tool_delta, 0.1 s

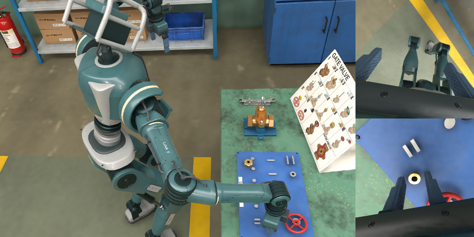R 213 1173 579, 0 100 0, 42 0 91, 33. L -165 909 1329, 0 100 0, 53 0 -85, 110. Base. Camera 1196, -7 72 69, 100 9 0

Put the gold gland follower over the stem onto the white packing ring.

R500500503500500500500 L500500500 B500500500
